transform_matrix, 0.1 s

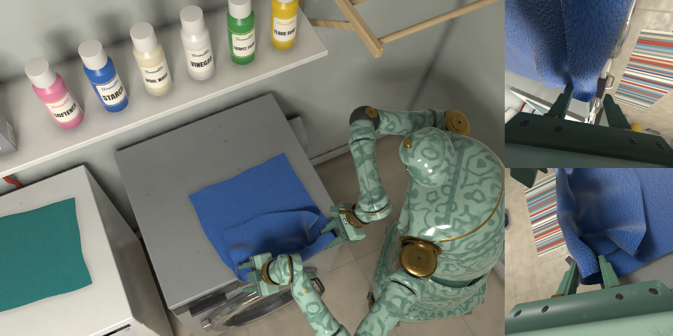R 441 239 880, 43 37 -83, 61 -79 -3, 36. L 633 443 878, 58 13 -80, -54 80 -26, 56. Camera 458 750 2305, 18 -41 -90, -93 -36 -2
right matrix: 0.662 0.614 0.429 0.441 0.493 -0.788 0.367 0.239 0.564 -0.032 -0.825 0.880; gripper: 0.036
left matrix: -0.609 -0.536 0.585 0.633 -0.583 0.802 0.128 0.443 -0.538 -0.263 -0.801 0.878; gripper: 0.056

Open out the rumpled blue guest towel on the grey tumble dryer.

right matrix: 0.662 0.614 0.429 0.440 0.493 -0.789 0.367 0.238 0.564 -0.032 -0.825 0.882
left matrix: -0.610 -0.535 0.585 0.632 -0.582 0.803 0.128 0.443 -0.538 -0.262 -0.801 0.881
